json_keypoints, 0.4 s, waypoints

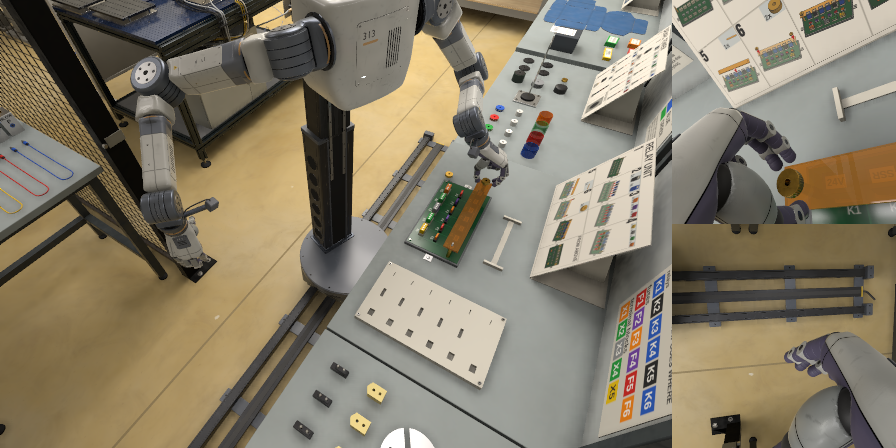R 62 -582 102, -66 24 -71, 67 -24 -71, 96, tips 15 -12 123, 21 106 124, 4 106 125, -13 107 122, -28 104 102. L 397 253 86, 1 0 -100, -76 -65 0, 37, tips 15 -21 124, 24 -72 126, 6 -73 125, -10 -40 66, -21 -39 60. Base. Camera 786 -628 910, -51 37 -78, 60 80 -2
{"right": {"points": [141.4, -611.1, 186.7, 23.2, -568.1, 142.5, 100.6, -596.0, 60.7], "thumb": [15.0, -12.0, 123.1], "index": [21.1, 105.7, 124.2], "middle": [4.0, 106.2, 125.3], "ring": [-12.5, 106.7, 121.6], "little": [-28.1, 104.4, 102.2]}, "left": {"points": [396.3, 253.3, 206.2, 375.5, 234.9, 86.1, 418.6, 271.6, 86.3], "thumb": [15.3, -20.9, 124.1], "index": [23.7, -72.3, 125.7], "middle": [5.9, -72.7, 125.2], "ring": [-9.9, -40.4, 65.8], "little": [-21.2, -38.8, 59.5]}, "base": [0.0, 0.0, 0.000]}

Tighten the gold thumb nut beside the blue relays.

{"right": {"points": [141.4, -611.5, 186.4, 23.3, -568.4, 142.3, 100.6, -596.3, 60.4], "thumb": [14.9, -11.9, 123.1]}, "left": {"points": [396.0, 253.1, 204.8, 380.7, 242.6, 84.8, 412.6, 263.6, 84.9], "thumb": [14.3, -27.6, 124.2], "index": [23.8, -61.1, 124.9], "middle": [6.0, -61.4, 125.4], "ring": [-9.9, -40.4, 65.6], "little": [-20.9, -38.8, 59.5]}, "base": [0.0, -0.1, 0.000]}
